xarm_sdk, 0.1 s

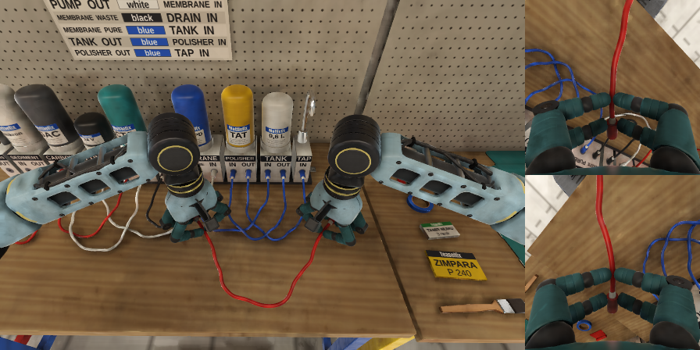R 409 -131 134, 2 -1 -100, 65 76 0, 2, tips 19 -9 109, 19 10 109, -19 13 109, -19 -13 109. L 413 126 135, 2 1 -100, -59 81 0, 2, tips 19 8 109, 19 -10 109, -19 -13 108, -19 13 108. Base. Head 0 45. Camera 135 -1 567, 71 0 -71, 0 -100 0
right.set_servo_cartesian([408.8, -131.4, 133.7, 179.7, 1.1, 139.4])
right.set_gripper_position(15)
right.move_thumb(18.6, -8.6, 108.8)
right.move_index(18.6, 9.6, 108.7)
right.move_middle(-18.6, 13.1, 108.7)
right.move_ring(-18.6, -13.5, 108.7)
left.set_servo_cartesian([412.8, 126.3, 134.8, -179.8, 1.1, -144.0])
left.set_gripper_position(11)
left.move_thumb(18.6, 8.0, 109.1)
left.move_index(18.6, -9.7, 109.0)
left.move_middle(-18.6, -13.4, 108.1)
left.move_ring(-18.6, 13.0, 108.1)
base.move(0.0, 0.0, 0.0)
head.move(0.0, 45.0)

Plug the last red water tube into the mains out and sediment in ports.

right.set_servo_cartesian([408.7, -131.2, 133.8, 179.7, 1.1, 139.4])
right.set_gripper_position(0)
right.move_thumb(18.6, -6.1, 107.2)
right.move_index(18.6, 5.0, 106.2)
right.move_middle(-18.6, 9.7, 107.0)
right.move_ring(-18.6, -10.0, 106.8)
left.set_servo_cartesian([412.8, 126.5, 134.8, -179.7, 1.0, -143.9])
left.set_gripper_position(0)
left.move_thumb(18.6, 4.6, 107.5)
left.move_index(18.6, -5.2, 106.4)
left.move_middle(-18.6, -9.9, 106.2)
left.move_ring(-18.6, 9.5, 106.1)
base.move(1.8, 8.1, 0.1)
head.move(0.0, 44.8)
